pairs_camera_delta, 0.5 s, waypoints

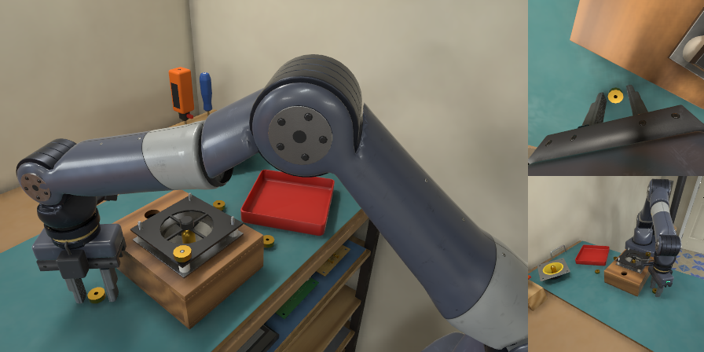R -266 185 617, 0 85 52, 100 -4 5, 40. Camera 511, 0 -85 -53

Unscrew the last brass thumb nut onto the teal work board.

position x=+27 y=-92 z=-59 rotation rx=+0.1 ry=+18.7 rz=+11.5
